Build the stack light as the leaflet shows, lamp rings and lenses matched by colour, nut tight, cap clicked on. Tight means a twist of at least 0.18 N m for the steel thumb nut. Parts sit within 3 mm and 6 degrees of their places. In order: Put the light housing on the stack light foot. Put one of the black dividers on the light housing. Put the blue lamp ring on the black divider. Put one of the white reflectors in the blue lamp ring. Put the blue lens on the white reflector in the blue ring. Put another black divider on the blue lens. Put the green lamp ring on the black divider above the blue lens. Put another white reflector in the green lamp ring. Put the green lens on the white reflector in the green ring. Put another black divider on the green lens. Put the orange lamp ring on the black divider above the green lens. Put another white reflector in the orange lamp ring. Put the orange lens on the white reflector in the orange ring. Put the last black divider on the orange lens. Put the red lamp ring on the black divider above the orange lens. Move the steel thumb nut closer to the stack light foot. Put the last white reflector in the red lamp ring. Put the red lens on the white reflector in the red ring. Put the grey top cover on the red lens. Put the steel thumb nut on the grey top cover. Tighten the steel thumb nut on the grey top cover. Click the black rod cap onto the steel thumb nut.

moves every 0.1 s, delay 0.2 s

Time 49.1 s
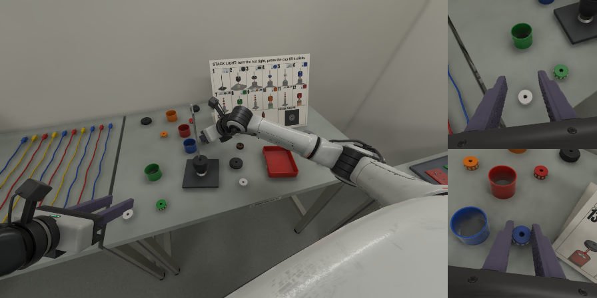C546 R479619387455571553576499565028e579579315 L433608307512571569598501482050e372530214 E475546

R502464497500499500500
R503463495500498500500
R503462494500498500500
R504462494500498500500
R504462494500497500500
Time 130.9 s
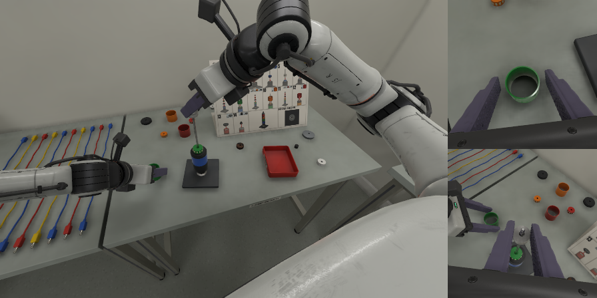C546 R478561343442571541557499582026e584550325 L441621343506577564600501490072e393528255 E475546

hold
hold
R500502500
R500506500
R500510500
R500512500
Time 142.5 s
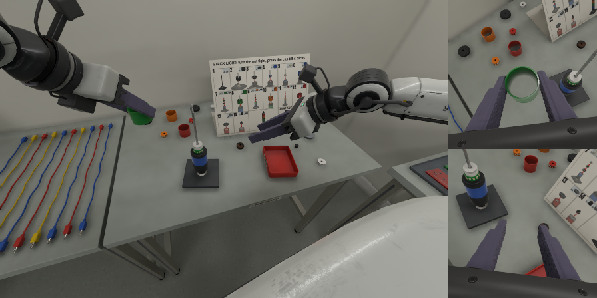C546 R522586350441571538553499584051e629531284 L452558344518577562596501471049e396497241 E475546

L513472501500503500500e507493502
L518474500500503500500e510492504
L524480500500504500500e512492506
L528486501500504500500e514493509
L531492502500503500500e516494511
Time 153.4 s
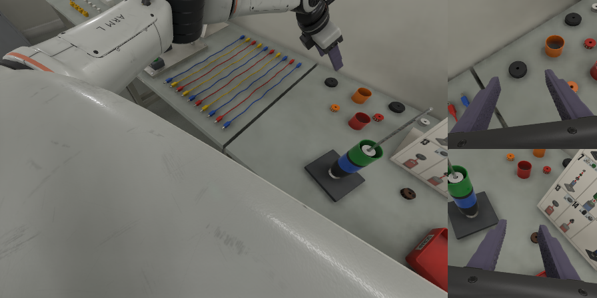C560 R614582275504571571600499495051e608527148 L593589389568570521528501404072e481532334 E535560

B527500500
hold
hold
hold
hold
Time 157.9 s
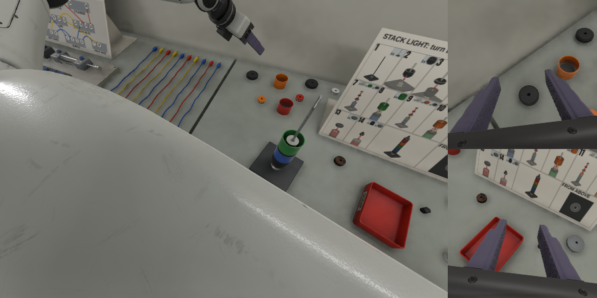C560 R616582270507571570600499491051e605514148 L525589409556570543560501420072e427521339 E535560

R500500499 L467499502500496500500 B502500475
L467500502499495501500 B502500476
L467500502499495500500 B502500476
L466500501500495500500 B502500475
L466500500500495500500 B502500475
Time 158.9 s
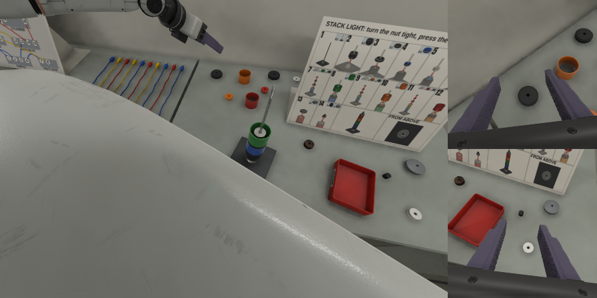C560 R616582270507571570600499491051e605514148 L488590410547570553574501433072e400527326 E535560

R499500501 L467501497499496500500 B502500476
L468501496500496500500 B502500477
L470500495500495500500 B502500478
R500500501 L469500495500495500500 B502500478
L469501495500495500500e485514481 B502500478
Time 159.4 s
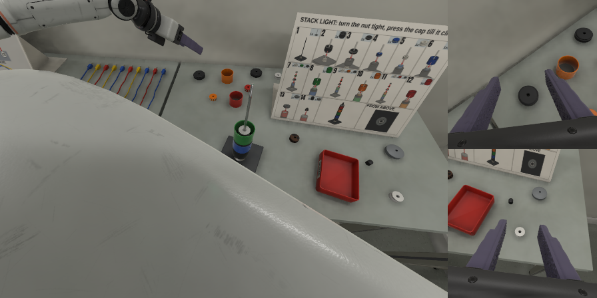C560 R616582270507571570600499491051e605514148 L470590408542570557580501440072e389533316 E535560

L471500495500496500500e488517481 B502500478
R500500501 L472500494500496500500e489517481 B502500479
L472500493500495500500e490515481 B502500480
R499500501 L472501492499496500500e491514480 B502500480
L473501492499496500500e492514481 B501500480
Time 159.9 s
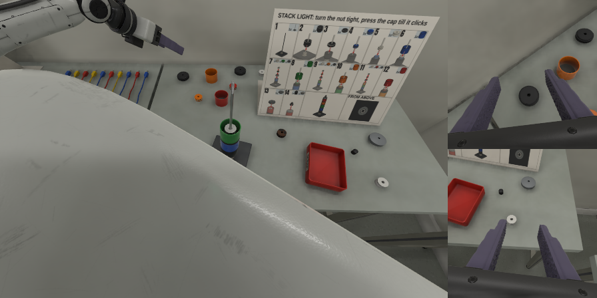C560 R616582270507571570600499491051e606515148 L454589405537570561585501447072e382541304 E535560

R500500501500499500500 L474500493500496500500e493513482 B501500481
R500500501 L474500493500496501500e494513482 B502500482
R499500502 L475500493500496501500 B502500483
L477501493500496500500 B501500484
R499500501e500497502 L477501492500497500500 B501500484
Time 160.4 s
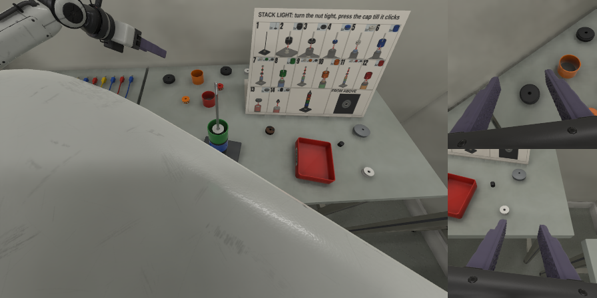C560 R616582271507571570600499492051e606516149 L439589401532571563588501453072e378549294 E535560

L479499492500497500500 B501500485
R500500502 L481500493500497500500 B501500486
R500500502500499500500 L481500493500497500500 B501500486
R500500501 L482500493500497500500 B501500487
R500500501 L483500493500497500500 B501500488
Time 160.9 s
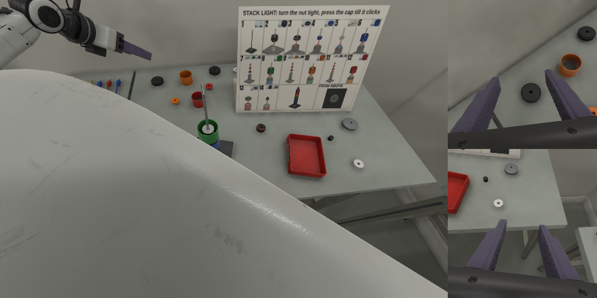C560 R615582272506571570600499492051e607515149 L427589397529570565591501459072e376553285 E535560

R499500502e501498502 L483501493500497500500e500507488 B501500489
R499500502e501497502 L485500493500497500500e501508489 B501500490
R499500502500499500500e501499501 L487500494500498500500 B501500491
Re501501501 L488500494500498500500 B501500492
R500500502 L488500495 B501500493
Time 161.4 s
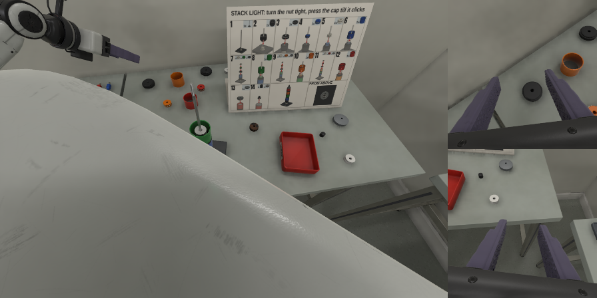C560 R615582273506571570600499493051e607515150 L419589393525570566593501463072e376556278 E535560

R500500502 L490500496500498500500 B501500494
L491501496 B500500494
R499500501e501497502 L493500496 B500500495
R499500502500499500500e501497502 L493500496500499500500 B500500496
R499500503 L494500498
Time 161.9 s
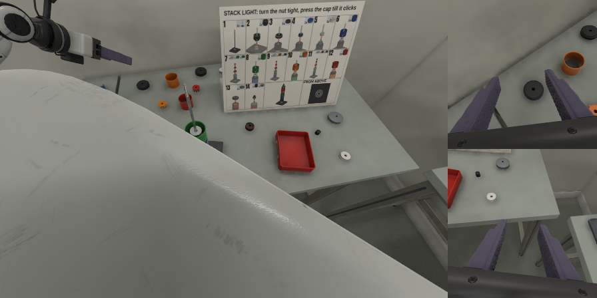C560 R615582273505571570600499494051e608516151 L413590390524570567594501466072e376557274 E535560

R500496504501499500500 L495500498500499500500 B500500499
R501491505502499499500 L496500498
R501492504502500498500
R497507499499500501500e503513499 L498500499499499500500
Re505543495 Le501501500
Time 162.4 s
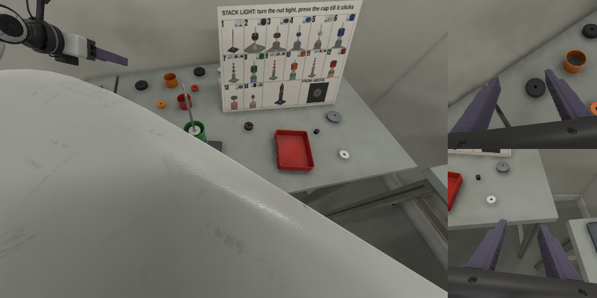C560 R615579275505569572600498495051e609516151 L411589389523570567594501467072e376558273 E535560

hold
hold
hold
hold
hold
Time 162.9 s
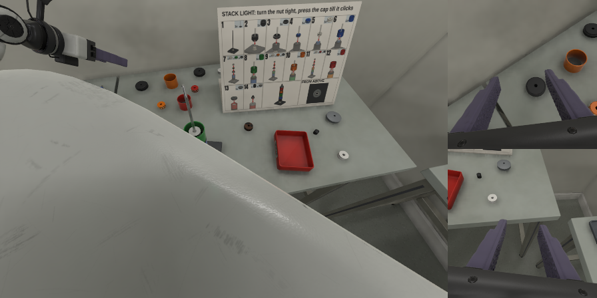C560 R614582275504570571600499495051e610528150 L410590389522571567595501468072e376559273 E535560

hold
R500500500 L502503501500502500500
L504507503500504500500
L507512505500506500500
L509515506500508500500
L511517507500509500500
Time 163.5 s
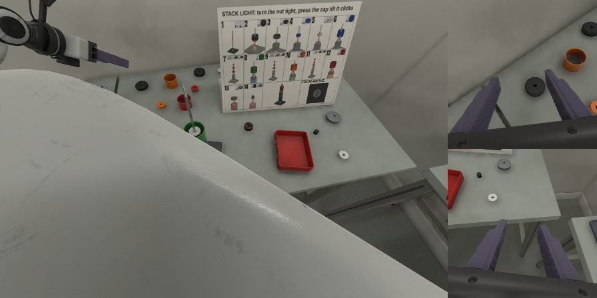C560 R614583275504570571600499495051e610528150 L412592390525571566593501464072e376558274 E535560

L511519507500510500500
L510520506500509500500e503504509
L508522505500507500500e503506508
L506522505500505500500
L505522505500503500500
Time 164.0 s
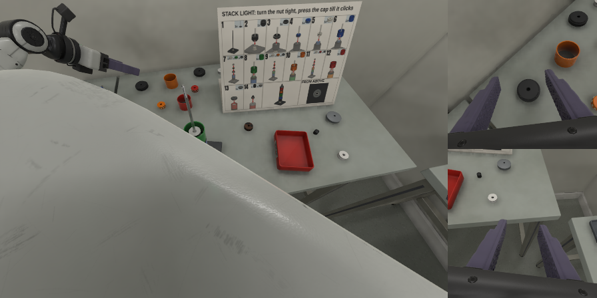C560 R614583275504570571600499495051e610528150 L417602393536571561586500449072e377559279 E535560

L504521504
L502520502500501500500
L501517501
L501514501e503506501
L500510501
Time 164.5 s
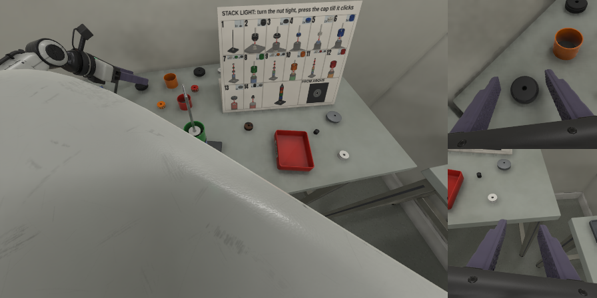C560 R614582275504570571600499495051e610528150 L419614395539571559583500445072e378560282 E535560

L500508501
hold
hold
L500500500
hold
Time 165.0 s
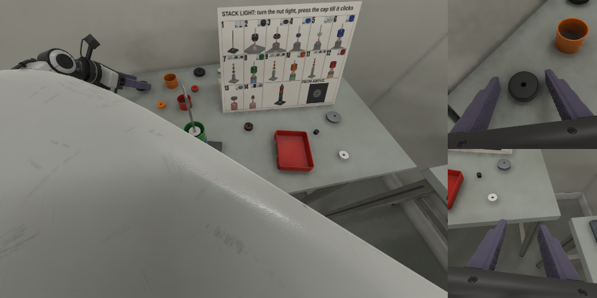C560 R614583275504570571600499495051e610528150 L420618396539571559583500445072e379562282 E535560

L500500500500500500496
L500500500
hold
L500500500500500500496
hold
L500500500500500500496
hold
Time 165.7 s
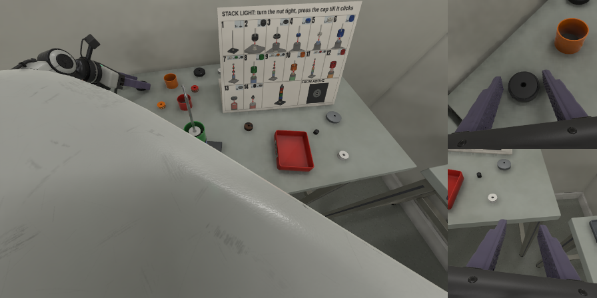C560 R614583275504570571600499495051e610528150 L420618396539571559583501445064e379562283 E535560

L500500500500500500496
hold
L500500500500500500496
hold
L500500500500500500496
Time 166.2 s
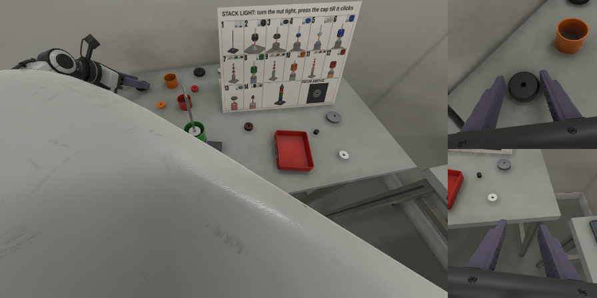C560 R614582275504570571600499495051e610528150 L420618396539571559583501445052e379562283 E535560

hold
L500500500500500500496
hold
L500500500500500500496
hold
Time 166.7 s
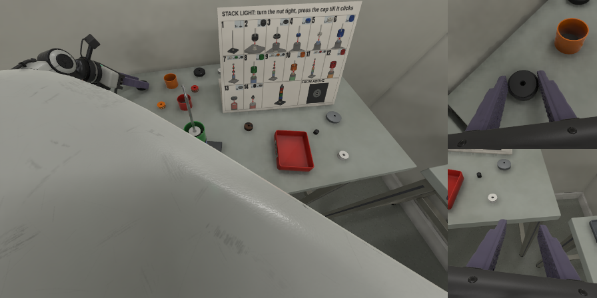C560 R614583275504570571600499495051e610528150 L420618396539571559583501445048e379562283 E535560

hold
L500493499
L500485497500502500500
L500476495500503500500
L500469494500504500500
L503464492500507500500e498497498
L506462489500509500500e499498499
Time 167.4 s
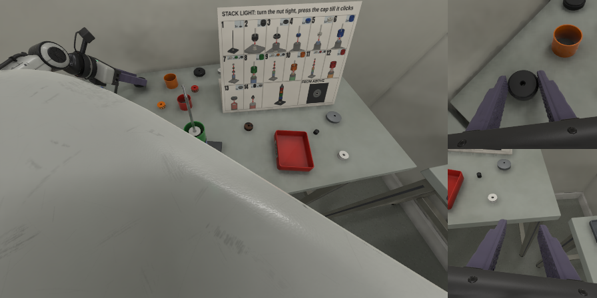C560 R614582275504570571600499495051e610528150 L420610394540571558582501442048e377559281 E535560

L511464483500511500500e499497498
L516467479500514500500e499497499
L519471477500515499500
L522474477500515499500
L522474477500515500500
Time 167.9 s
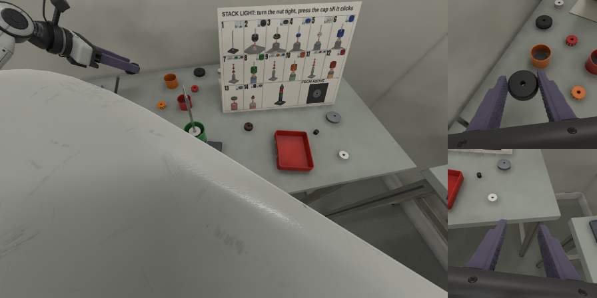C560 R614583275504570571600499495051e610528150 L425591386551571549568501427048e377558280 E535560

L521474477499515500500
L520474477499515500500e501497509
L519475477500515500500
L519475477500515499500
L520474477499515499500
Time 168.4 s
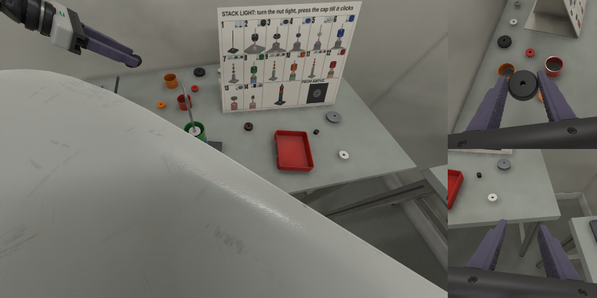C560 R614583275504570571600499495051e610528150 L437576372563571532545501411048e377556283 E535560

L519474477499515500500
L519475477500515500500
L519475476500515500500e503493516
L519474476500515500500e504493517
L519474476500515499500
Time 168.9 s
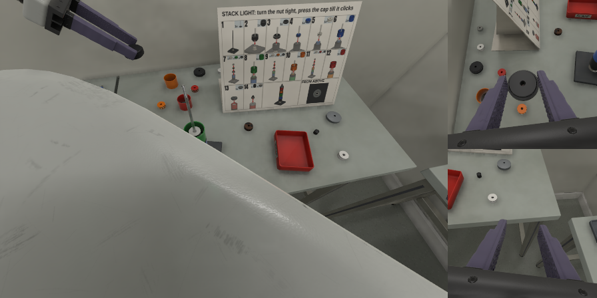C560 R614583275504570571600499495051e610528150 L446563361569571515520501402048e377552289 E535560

L519474477499515499500
L518474476499515500500
L519474476500515500500
L519476475500515499500
L520478474500515499500
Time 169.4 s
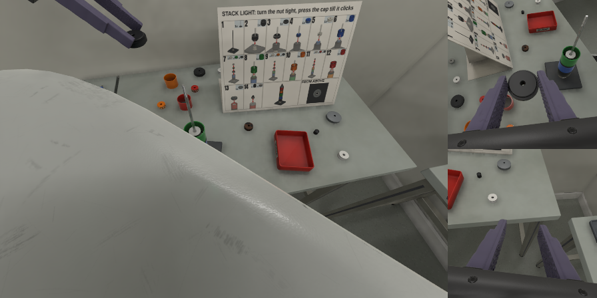C560 R614582275504570571600499495051e610528150 L457549347570571495492501400048e379545298 E535560

L522483472500515500500
L524489469499515500500
L526497468499513499500
L526504468500511499500
L525508470500509500500
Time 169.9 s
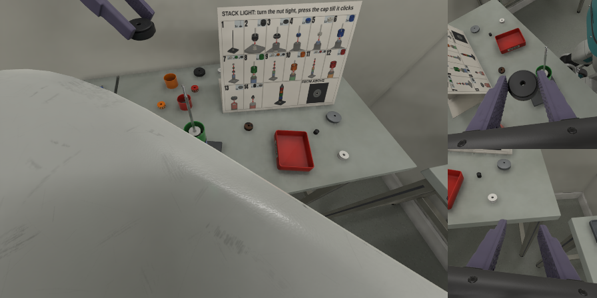C560 R614582275504570571600499495051e610528150 L470538330565571473461501408048e384536307 E535560

L523510473499507500500
L519511478499506499500
L515509483500505499500
L511506487500504500500
L508505490500503500500
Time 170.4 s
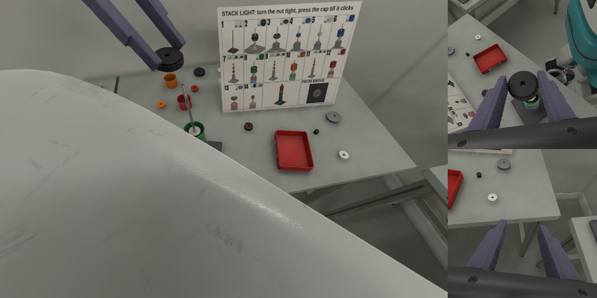C560 R614582275504570571600499495051e610528150 L482543315560571463448500415048e385534310 E535560

L504503495
hold
hold
hold
hold
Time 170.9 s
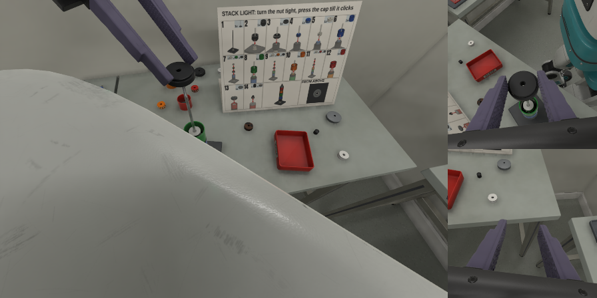C560 R614582275504570571600499495051e610528150 L485545311559571461445501417048e385533310 E535560

L501500500499500499500
L501501500499500497500
L501502500499500497500
L500502500
L500503500
L501504500
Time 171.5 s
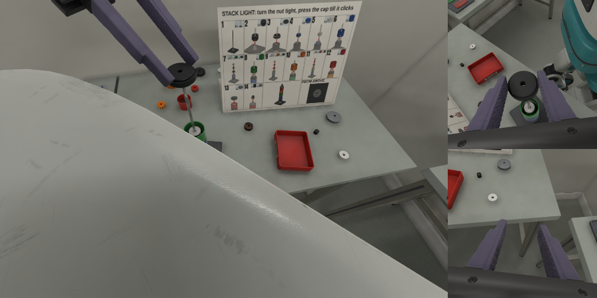C560 R614582275504570571600499495051e610528150 L486545311561568460445501417048e385535309 E535560

L501504500
L500504500
L500504500
L500505500
L500505500
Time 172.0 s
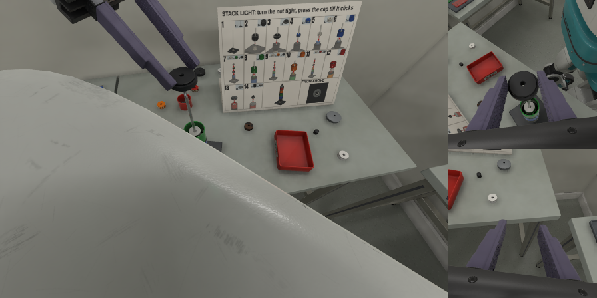C560 R614582275504570571600499495051e610528150 L486548311561568460445501417048e384535309 E535560

L500506500
L500506501
L500505501
L500505500e500505499
L500505500
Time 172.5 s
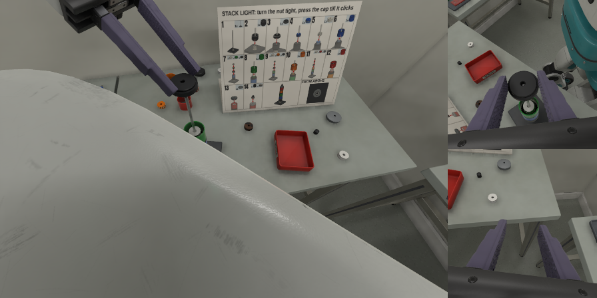C560 R614582275504570571600499495051e610528150 L486551311561568460445501417048e384536308 E535560

L500504500
L500504500
L500505500
L501505500
L501505500
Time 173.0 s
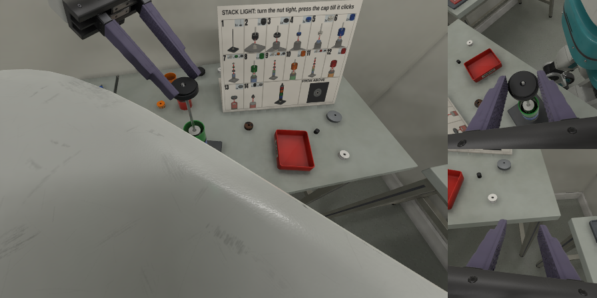C560 R614582275504570571600499495051e610527150 L486552311561568460445501417048e383537307 E535560

L500505500
L500505501
L500500500
hold
hold
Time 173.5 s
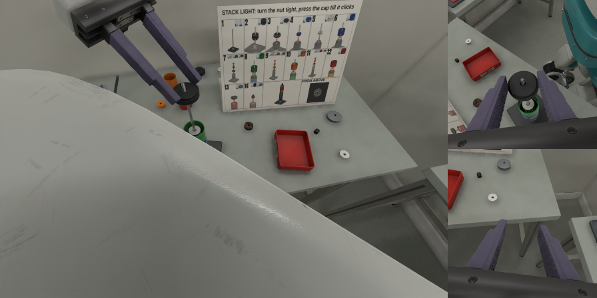C560 R614582275504570571600499495051e610527150 L486554311561568460445501417048e383537306 E535560

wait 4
L500501501
L500503501
L500505501
L501505500
L501504500
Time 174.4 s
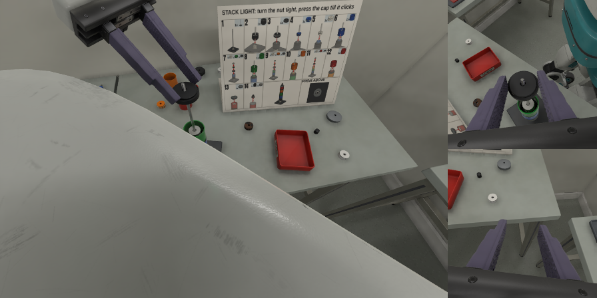C560 R614582275504570571600499495051e610527150 L486555311561568460445501417048e383537306 E535560

L500503501
L500504501
L501504500
L501504500
L500504501
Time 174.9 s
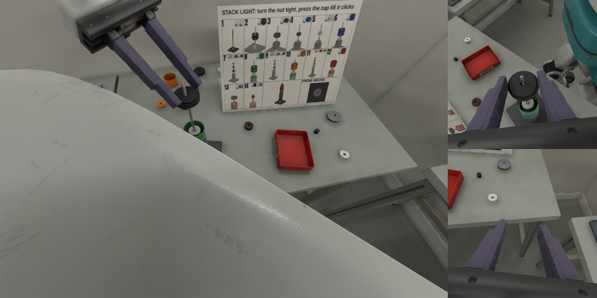C560 R614582275504570571600499495051e610527150 L486557311561568460445501417048e382538305 E535560

hold
hold
hold
L500503501
L500506501
L500509501
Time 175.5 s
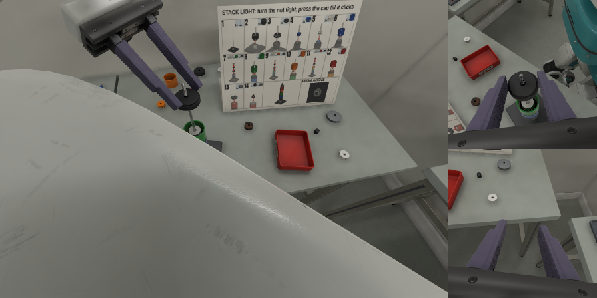C560 R614582275504570571600499495051e610527150 L486559311561568460445501417048e382538305 E535560

L500512501
L500514501
L500515501
L500515501
L500514501
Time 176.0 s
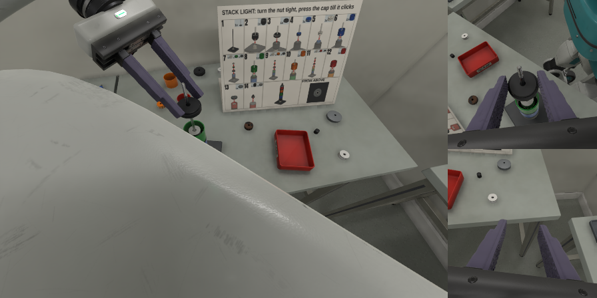C560 R614582275504570571600499495051e610527150 L486565311561568460445501417048e381539303 E535560

L500514501
L500515501
L500514501
L500513501
L500511501
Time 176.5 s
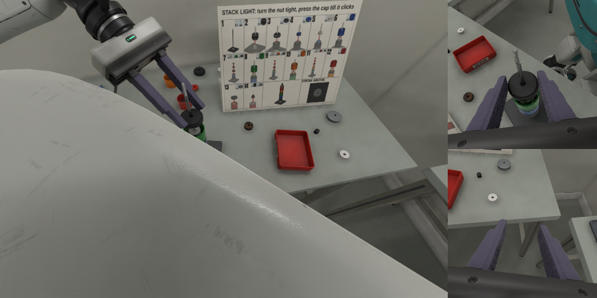C560 R614582275504570571600499495051e610527150 L486573311561568460445501417048e380539301 E535560

L500509501
L500507501
L500504501
L500502501
hold
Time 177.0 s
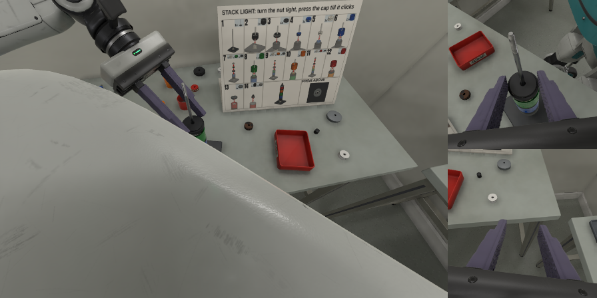C560 R614582275504570571600499495051e610527150 L486578311561568460444501417048e380539300 E535560

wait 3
L500501501
L500502501
L500502501
L500502501
L500502501
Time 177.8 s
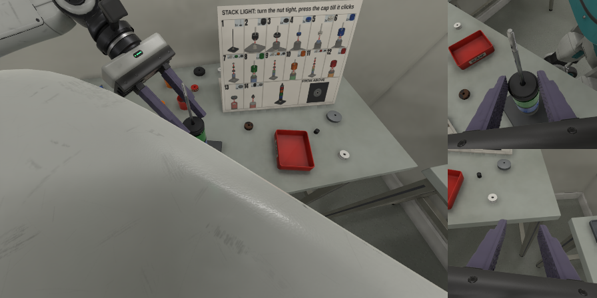C560 R614582275504570571600499495051e610527150 L486578311561568460445501417048e380539300 E535560

L500502501
L500502501
L500502501
L500502501
L500502501
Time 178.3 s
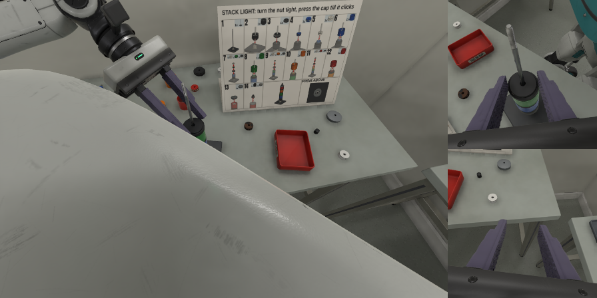C560 R614582275504570571600499495051e610527150 L486580311561568460445501417048e380539300 E535560

L500500500
hold
hold
L500500501
hold
hold
L500500501500500500524
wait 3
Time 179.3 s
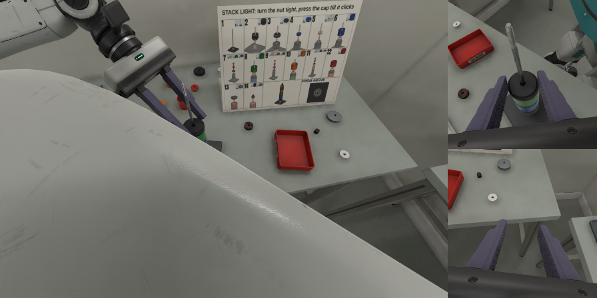C560 R614582275504570571600499495051e610528150 L486580311561568460444501417048e380539300 E535560

hold
hold
L495500503
L489499507500500501500
L482498511
L477499515501499502500
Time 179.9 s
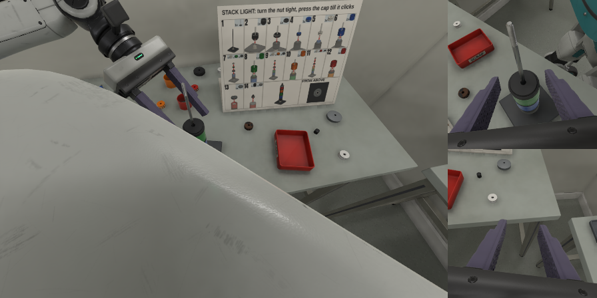C560 R614582275504570571600499495051e610527150 L484580312561568460445501417072e379540299 E535560

L475502520501496502500
L475505523501493502500
L478509525500489501500
L482511525500486500500e495508483
L484512525500485501500e496508484
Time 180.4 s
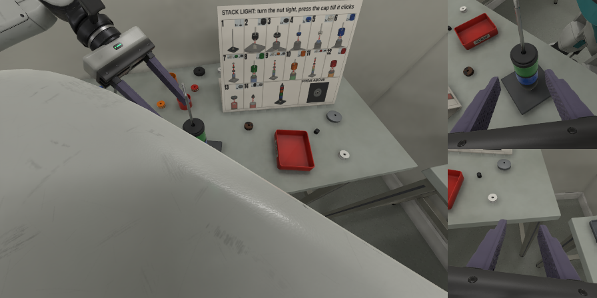C560 R614582275504570571600499495051e610527150 L473580321562570465450501413072e377541294 E535560

L485512525500486501500
L485513525501486500500
L484514524501485500496
L484512524500485500500
L484512525500485501500
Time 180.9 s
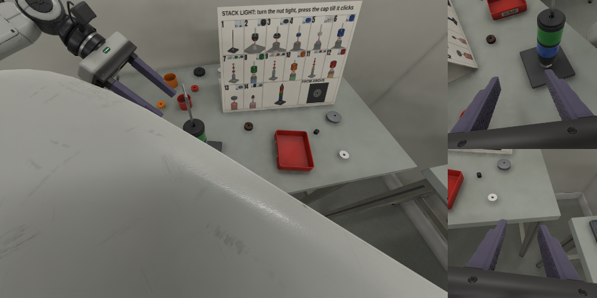C560 R614582275504570571600499495051e610528150 L463588337569570485478501403072e374545284 E535560

L484513525500485501500
L484512524500485500496e499505491
L483512524501485500500e499506491
L483511524501485500496e499503493
L484512524500485500500e499501495
